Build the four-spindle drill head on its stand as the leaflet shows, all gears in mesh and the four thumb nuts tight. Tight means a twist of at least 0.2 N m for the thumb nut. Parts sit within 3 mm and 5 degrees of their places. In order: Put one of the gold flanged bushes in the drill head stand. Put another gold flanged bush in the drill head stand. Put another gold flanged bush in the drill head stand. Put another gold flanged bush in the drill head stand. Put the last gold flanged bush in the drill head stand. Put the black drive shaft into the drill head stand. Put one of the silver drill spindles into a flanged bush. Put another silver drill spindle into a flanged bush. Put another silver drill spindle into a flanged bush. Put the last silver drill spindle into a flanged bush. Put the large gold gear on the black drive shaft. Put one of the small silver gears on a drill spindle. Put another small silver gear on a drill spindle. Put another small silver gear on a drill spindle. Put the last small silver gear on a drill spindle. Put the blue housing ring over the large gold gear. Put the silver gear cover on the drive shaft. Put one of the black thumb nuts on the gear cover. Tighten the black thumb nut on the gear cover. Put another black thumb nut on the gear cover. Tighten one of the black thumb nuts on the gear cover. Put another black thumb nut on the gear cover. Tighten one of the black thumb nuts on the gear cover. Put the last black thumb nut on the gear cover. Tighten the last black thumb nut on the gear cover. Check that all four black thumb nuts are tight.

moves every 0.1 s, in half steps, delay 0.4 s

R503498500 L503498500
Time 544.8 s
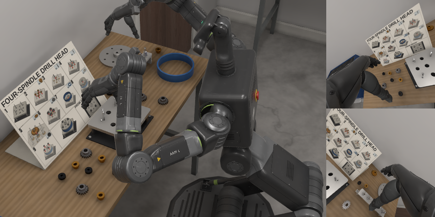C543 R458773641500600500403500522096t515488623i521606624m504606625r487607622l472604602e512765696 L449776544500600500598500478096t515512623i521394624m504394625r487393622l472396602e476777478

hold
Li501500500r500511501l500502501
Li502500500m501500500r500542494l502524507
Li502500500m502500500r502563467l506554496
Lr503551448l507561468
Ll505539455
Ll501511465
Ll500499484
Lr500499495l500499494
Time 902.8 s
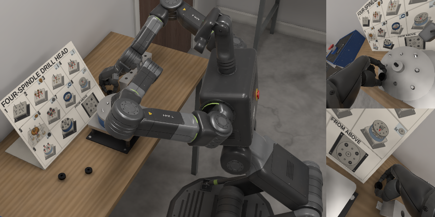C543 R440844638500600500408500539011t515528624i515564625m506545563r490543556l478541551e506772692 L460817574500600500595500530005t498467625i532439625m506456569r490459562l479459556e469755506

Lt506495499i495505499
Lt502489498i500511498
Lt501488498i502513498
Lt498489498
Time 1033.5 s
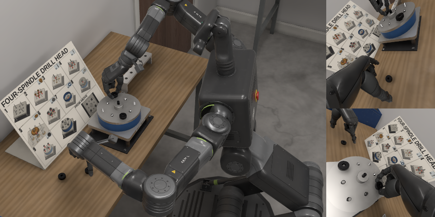C543 R450816603500600500404500470004t502532625i527558625m507545569r490542562l478541556e504761684 L430833532500600500533500406072t515512623i515394624m506456574r490460566l479461560e496786460

Rt509510497
Rt503499500i497502500
Rt502496500i499505500
Rt500496500i500505500
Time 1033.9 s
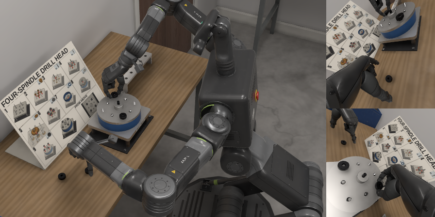C543 R450816603500600500404500470010t509528624i520563625m507545569r490542562l478541556e504761684 L430833532500600500533500406072t515512623i515394624m506456574r490460566l479461560e496786460

Rt496498500i504503500
Rt489501500i510499500
Rt485506500i514494500
Rt487508500i512492500
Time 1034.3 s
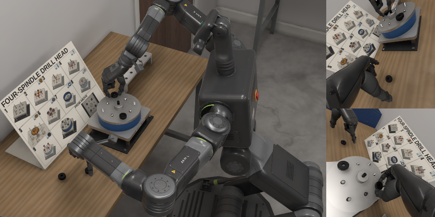C543 R450816603500600500404500470014t514526624i515566625m507545569r490542562l478541556e504761684 L430833532500600500533500406072t515512623i515394624m506456574r490460566l479461560e496786460

Rt495509500i505492500
Rt503510500i498491499
Rt508511499i494490498
Rt510507499
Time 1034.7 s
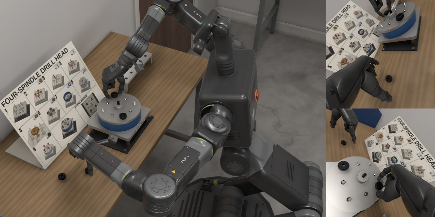C543 R450816603500600500404500470015t504526624i526567625m507545569r490542562l478541556e504761684 L430833532500600500533500406072t515512623i515394624m506456574r490460566l479461560e496786460

Ri496494498
Rt509505499i495495497
Rt510506499i495495497
Rt511506498i494495497
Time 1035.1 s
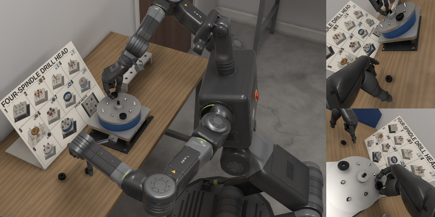C543 R450816603500600500404500471002t500534625i529557625m507545569r490542562l478541556e504761684 L430833532500600500533500406072t515512623i515394624m506456574r490460566l479461560e496786460

Rt512507498i494495498
Rt511508498i493494498
Rt510509497i494493497
Rt509510497i496492497
